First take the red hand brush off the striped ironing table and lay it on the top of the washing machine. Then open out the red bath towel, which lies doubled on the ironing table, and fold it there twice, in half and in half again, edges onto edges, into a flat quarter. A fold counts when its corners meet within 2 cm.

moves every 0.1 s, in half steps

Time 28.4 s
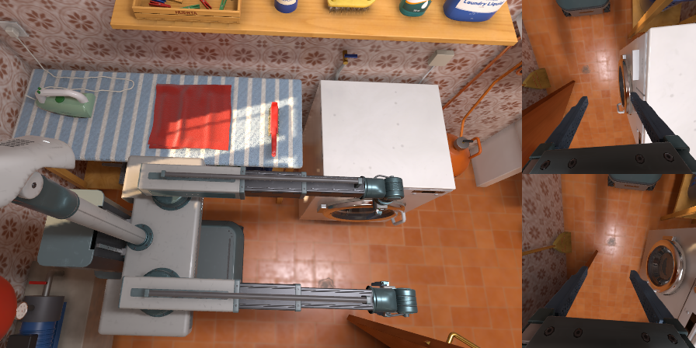C571 R610815240499600500503500600080e586752241 L613815325500600500503500600080e588752326

R498496501 L498496501
L488496512500494500500
L471496529500486500500
L447496553500476500500
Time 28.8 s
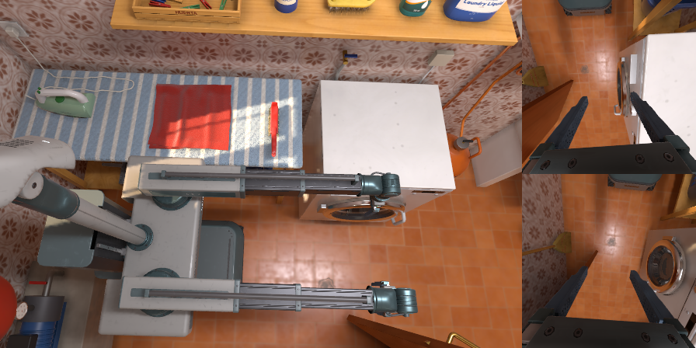C571 R610815241499600500503500600080e586752241 L610815329500600500496500600080e586752329

L429496575500468500500
L417496587500462500500
L416496590500460500500
L416496590500460500500
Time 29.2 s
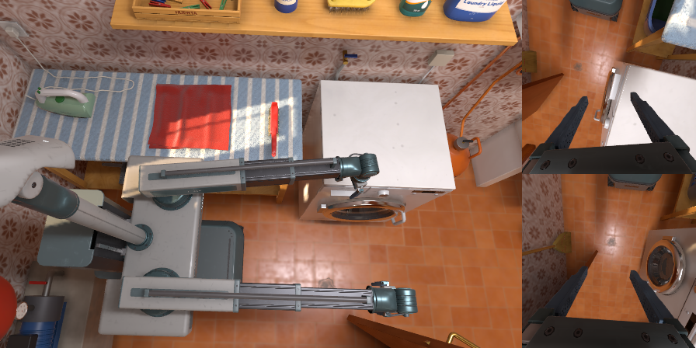C571 R610815241499600500503500600080e586752241 L595815345500600500472500596080e570752343

L416496590500460500500
L416496590500460500500
L414496591501460502500
L416496590501460502500
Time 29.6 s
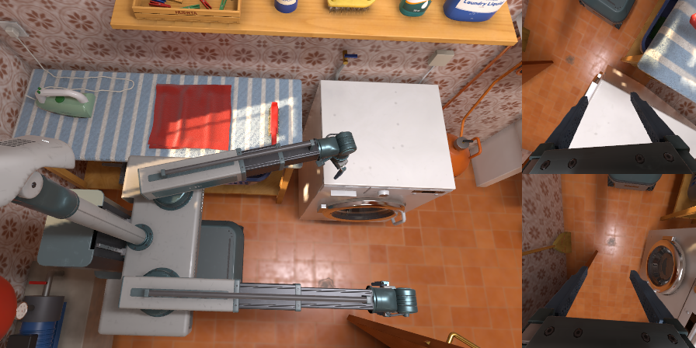C571 R610815241499600500503500600080e586752241 L575815366500600499442501582080e553752360

L416496590503460501500
L416496590502460499500
L415496588500460500500
L417496587500460500500
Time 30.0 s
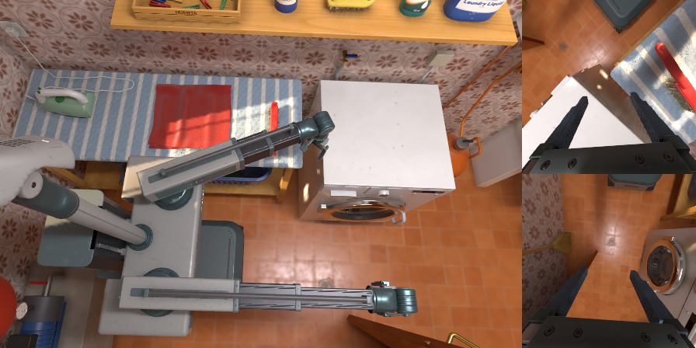C571 R610815241499600500503500600080e586752241 L558815386500600499421501561080e537752375

L416496590501460502500
L416496590501462502500
L417496587501462502500
L415496588502460499500
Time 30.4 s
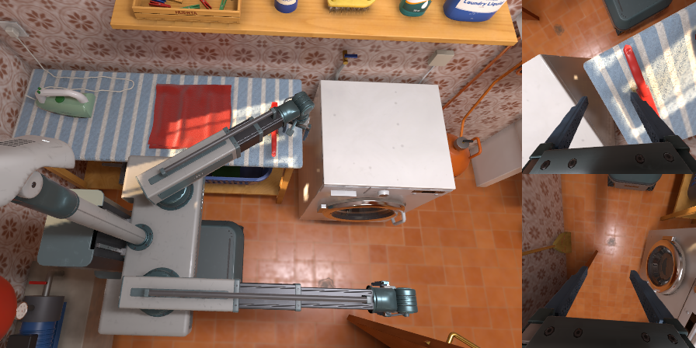C571 R610815241499600500503500600080e586752241 L541815405500600499407500536080e522752390

L416496590502460499500
L422496583501462502500
L432496571501468502500
L446496556501476502500
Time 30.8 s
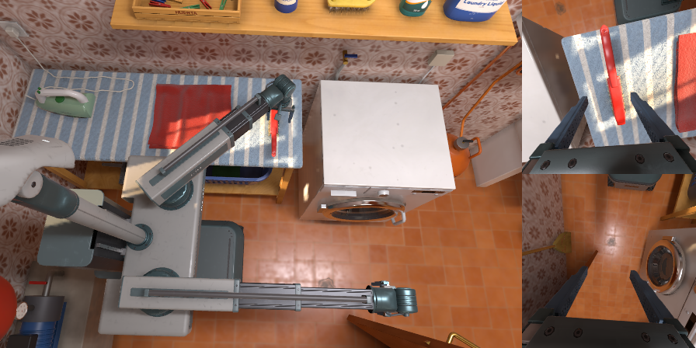C571 R610815241499600500503500600080e586752241 L527815420500600499401500513080e508752404

L459496541503482501500
L474496525502488499500
hold
hold
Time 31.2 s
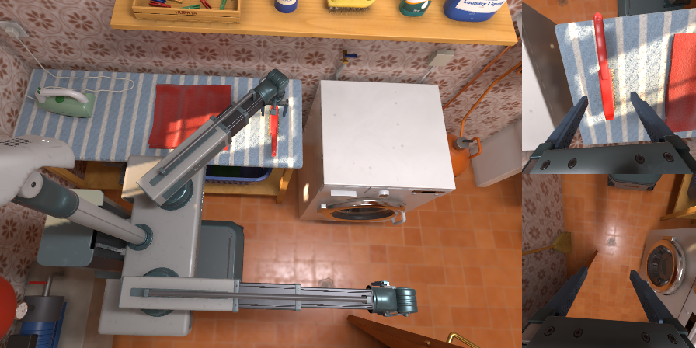C571 R610815241499600500503500600080e586752241 L521815426501600500400501503080e503752409

L501496497501500502500
L505496497
L511496495500498500500
L509496496
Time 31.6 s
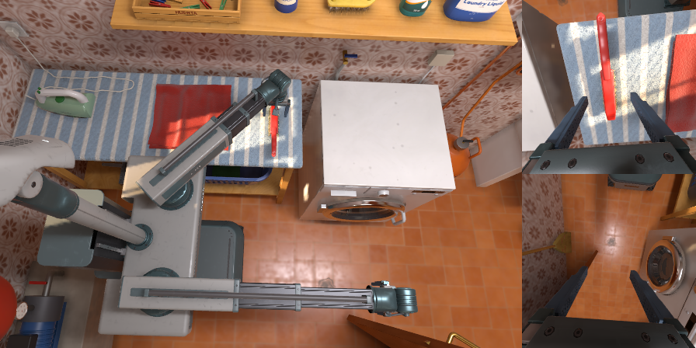C571 R610815241499600500503500600080e586752241 L523815426500600500400500503080e505752409

hold
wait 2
R497500499 L497500499
R499512498e500514500 L497512499e500514500
R499528498e500530500 L497528499e500530500
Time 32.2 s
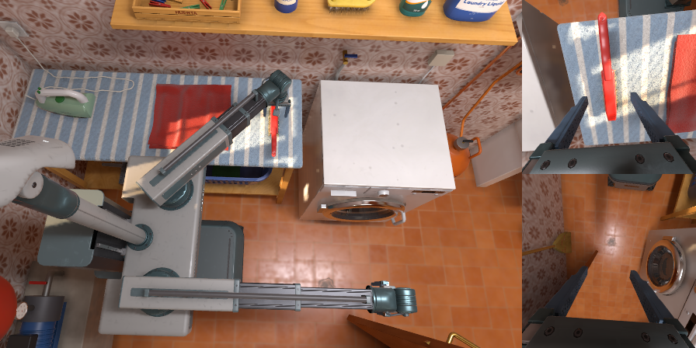C571 R610816241499600500503500600080e586753241 L523816426500600500400500503080e506753409

R499544498e500542500 L497544499e500542500
R497554499e500546500 L499554498e500546500
R497556499e498546501 L497556499e500546500
R497554499e500544500 L497554499e500544500
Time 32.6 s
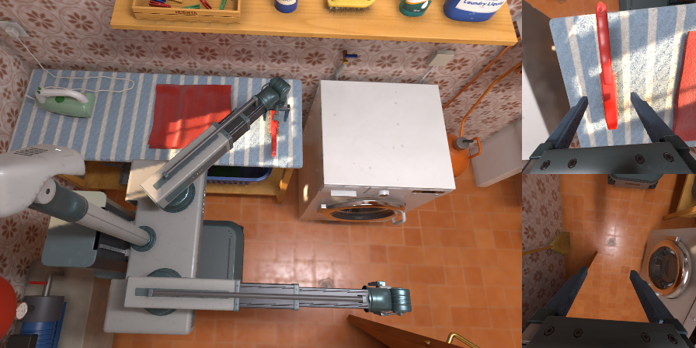C571 R610826241499600500503500600080e586763241 L523826426500600500400500503080e505763409

R497556499e500546500 L497556499e501546502
R497554499e500544500 L500554500e503544501
R497554499e500544500 L500554500e503544501
R499548498e500544500 L499548498e500544500
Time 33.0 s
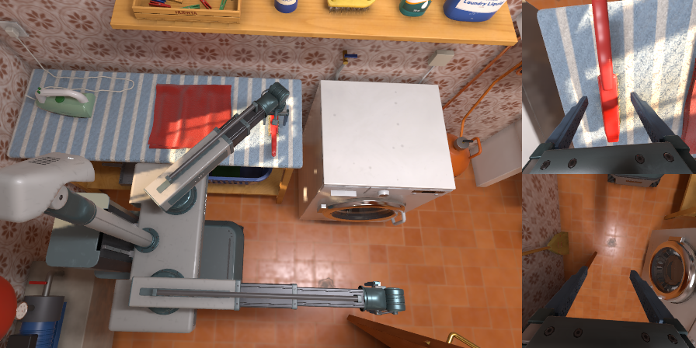C571 R610834241499600500503500600080e586773241 L524834426500600500400500503080e506773409

R499534498e500538500 L497534499e500538500
Re500518500 L497516499e500518500
R497500499 L497500499e500504500
hold
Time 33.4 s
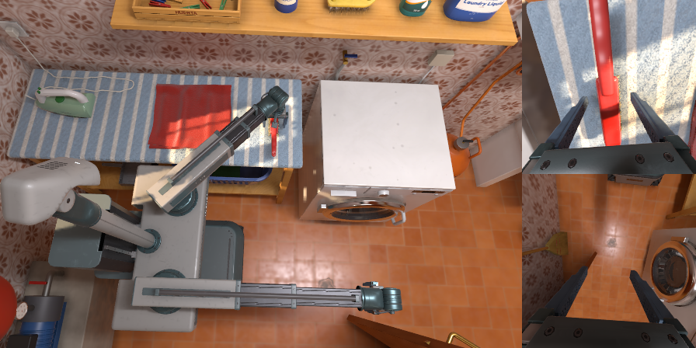C571 R610841241499600500503500600080e586778241 L523841426500600500400500503080e506778409

hold
L499496498500500500460
L499496498500500500460
L497496499500500500460
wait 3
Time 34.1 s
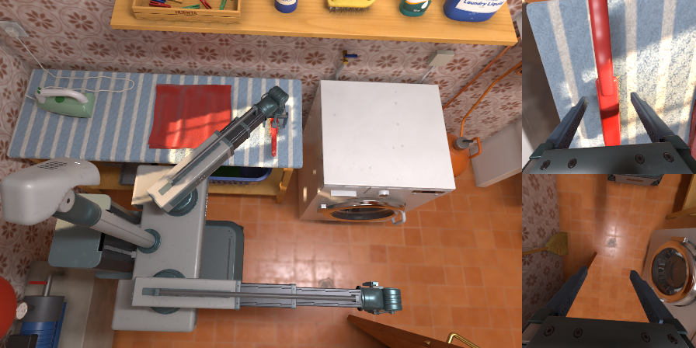C571 R610841241499600500503500600080e586778241 L523841426500600500400500503074e506778409

hold
L500496500500500500460
L500496500500500500460
L497496499500500500462
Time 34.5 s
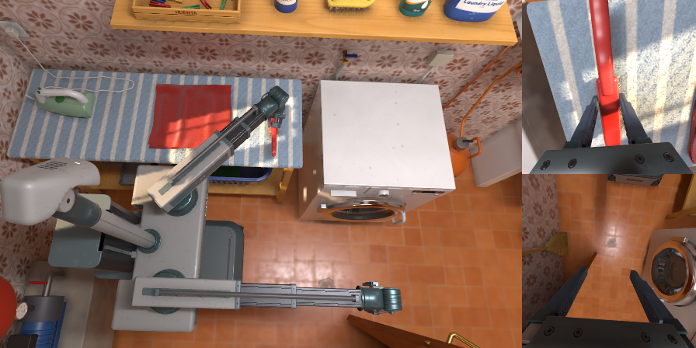C571 R610841241499600500503500600080e586778241 L524841426500600500400500503036e506778409

hold
hold
hold
R498492501 L499492498
R498478501e500480500 L499478498e500480500
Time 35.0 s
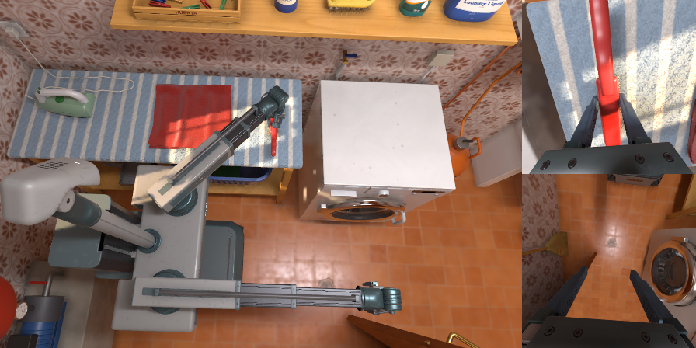C571 R610840241499600500503500600080e586777241 L523840426500600500400500503036e506777409

R497460499e500466500 L499460498e500466500
R498448496e500456500 L497448499e500456500
R499450498e502454499 L497448499e500454500
R499460498e500464500 L497458499e500464500
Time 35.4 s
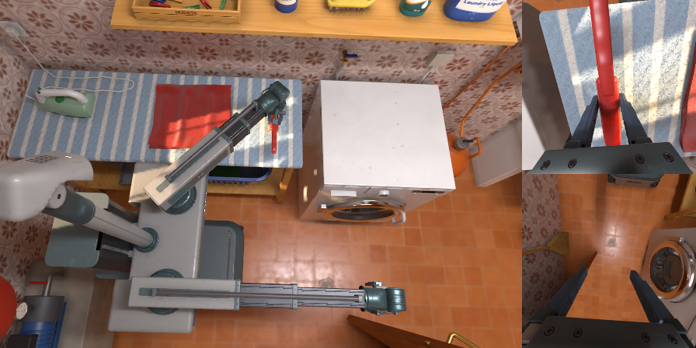C571 R610832241499600500503500600080e586769241 L523832426500600500400500503036e506769409

R497478499 L497476499
hold
hold
hold
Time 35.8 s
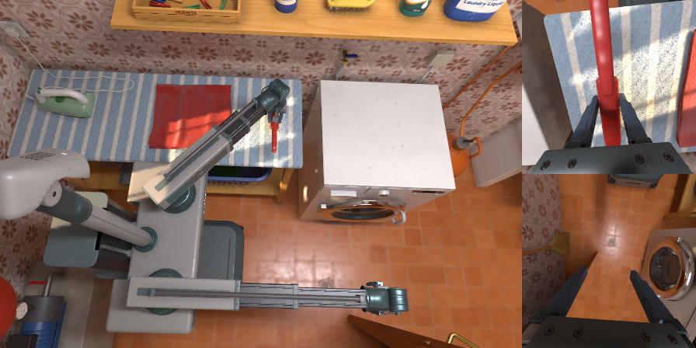C571 R610829241499600500503500600080e586766241 L523829426500600500400500503036e506766409

L499496498
hold
L517496494
L541496490
L574496483
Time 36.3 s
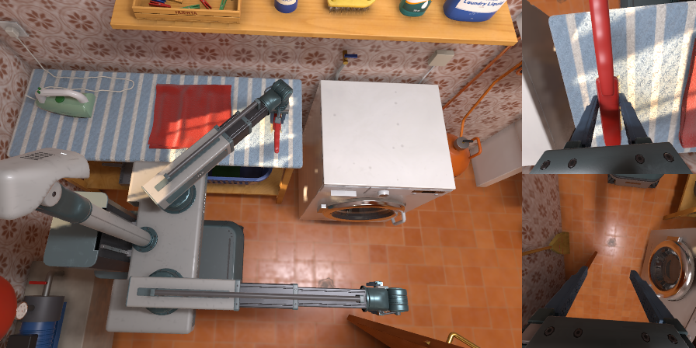C571 R610829241499600500503500600080e586766241 L528829425500600500400500503036e509766408

L597496477
L610496475
L612496475
L612496475
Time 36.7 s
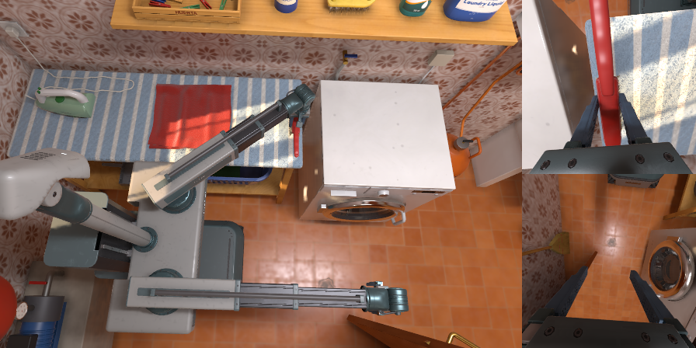C571 R610829241499600500503500600080e586766241 L550829420499600500400499503036e530766406

L611496473
L609496474
L610496475
L610496475
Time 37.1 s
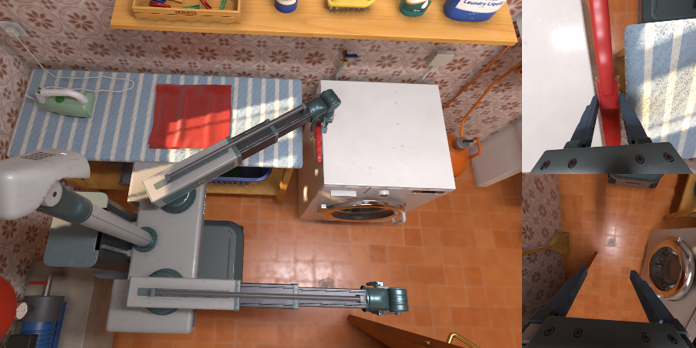C571 R610829241499600500503500600080e586766241 L571829415499600500400499503036e552766403

L612496475
L611496473
L609496474
L599494476
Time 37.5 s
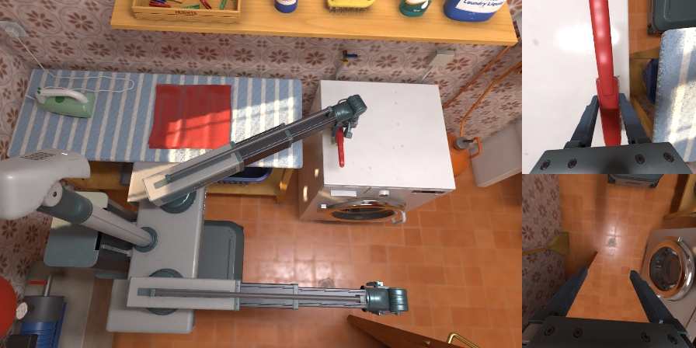C571 R610829241499600500503500600080e586766241 L598829409499600500400499502036e575766399

L586494480
L564494486
L546494490
L523494494
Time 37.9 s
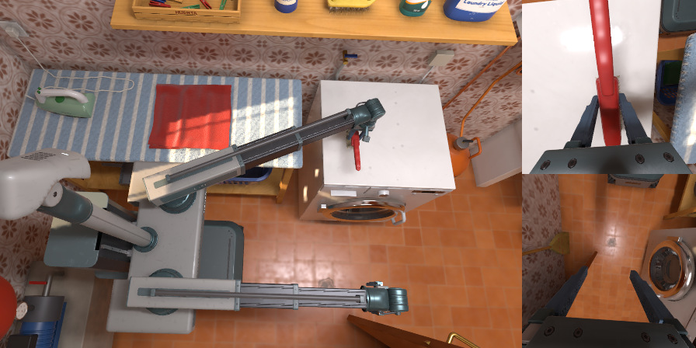C571 R610829241499600500503500600080e586766241 L613829405499600500400499503036e590766397

L507494497
L499494498
hold
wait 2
R497500499 L497498499
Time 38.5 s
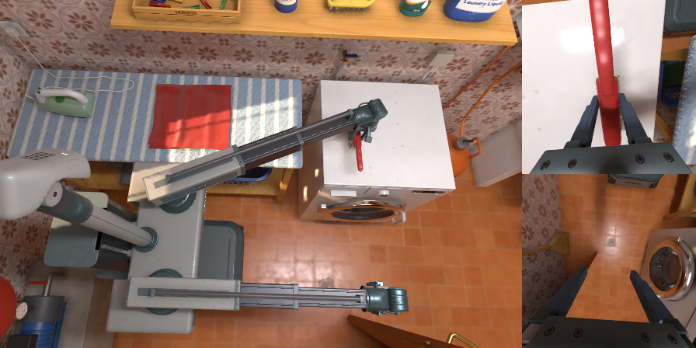C571 R610829241499600500503500600080e586766241 L614829405500600499400500503036e591766397

R497512499e503516501 L497510499e501516497
R499526498e503532501 L497524499e501532497
R500538500e503540501 L499536498e502540499
R500536500e503540501 L499534498e502540499
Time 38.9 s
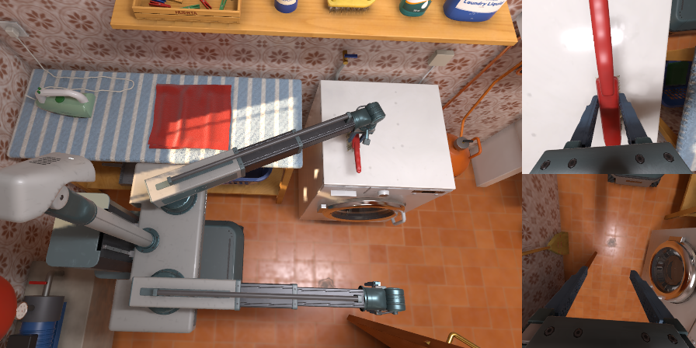C571 R610836241499600500503500600080e586772241 L614836405500600500400500503036e591772397

R497522499e500528500 L497520499e502528499
hold
L498494501
hold
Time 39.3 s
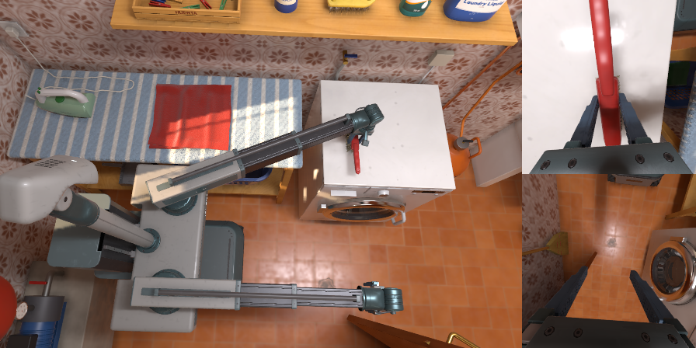C571 R610838241499600500503500600080e586775241 L614838405500600499400500503036e591775397

hold
hold
L497496499502502499530
hold
L499496498500500500500
